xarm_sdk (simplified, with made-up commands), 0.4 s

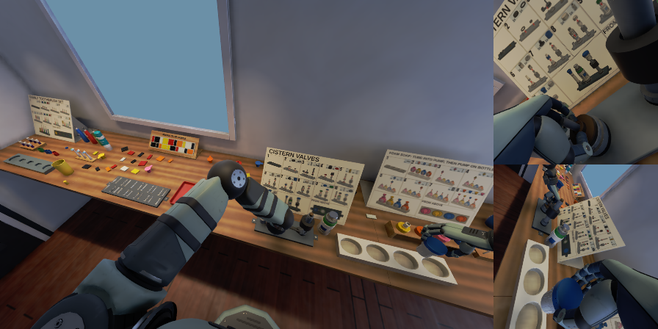R 482 -494 212, -1 0 -100, 65 76 0, 46, tips 12 11 105, 18 69 105, 4 70 105, -10 63 102. L 511 -12 52, 2 -9 -100, -98 -20 0, 7, tips 14 -25 90, 15 -52 92, 5 -38 53, -8 -36 47. Base. Head 16 44. Camera 135 19 750, 69 20 -70, 28 -96 0
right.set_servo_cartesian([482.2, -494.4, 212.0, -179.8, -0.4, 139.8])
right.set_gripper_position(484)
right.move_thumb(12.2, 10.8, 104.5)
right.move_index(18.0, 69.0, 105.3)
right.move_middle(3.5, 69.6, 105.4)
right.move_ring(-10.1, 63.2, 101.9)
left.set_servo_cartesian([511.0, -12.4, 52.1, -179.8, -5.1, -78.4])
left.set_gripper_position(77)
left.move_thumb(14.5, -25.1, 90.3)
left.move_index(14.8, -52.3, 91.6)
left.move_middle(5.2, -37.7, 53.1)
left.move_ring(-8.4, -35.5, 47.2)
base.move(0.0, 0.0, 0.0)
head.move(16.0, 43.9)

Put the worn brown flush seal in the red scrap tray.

right.set_servo_cartesian([481.4, -494.3, 212.7, -179.8, -0.4, 139.8])
right.set_gripper_position(326)
right.move_thumb(13.4, 32.8, 100.6)
right.move_index(17.1, 56.3, 103.6)
right.move_middle(3.5, 62.0, 104.4)
right.move_ring(-9.8, 61.3, 102.0)
left.set_servo_cartesian([510.7, -13.6, 88.0, -179.8, -5.2, -78.4])
left.set_gripper_position(0)
left.move_thumb(16.5, -39.7, 82.8)
left.move_index(17.9, -37.6, 82.8)
left.move_middle(5.2, -37.7, 53.0)
left.move_ring(-8.3, -36.0, 46.8)
base.move(0.1, 0.2, 0.0)
